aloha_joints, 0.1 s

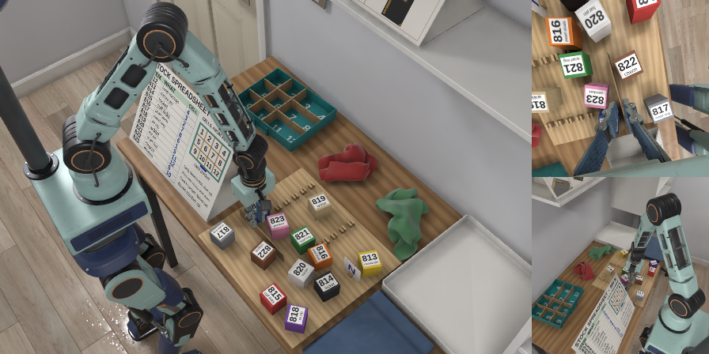R joints 22 33 -16 127 24 22 29, 333 -222 895, 0 0 -100, -100 -7 0, 14. Torso joints 430. Base. Camera -92 -991 2251, 31 51 -80, 83 -56 -4
[0.375, 0.584, -0.288, 2.218, 0.412, 0.391, 0.500, 0.10, 0.430, 0.000, 0.000, 0.000]

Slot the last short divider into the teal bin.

[0.387, 0.600, -0.275, 2.216, 0.421, 0.375, 0.490, 0.10, 0.430, 0.000, 0.000, 0.000]
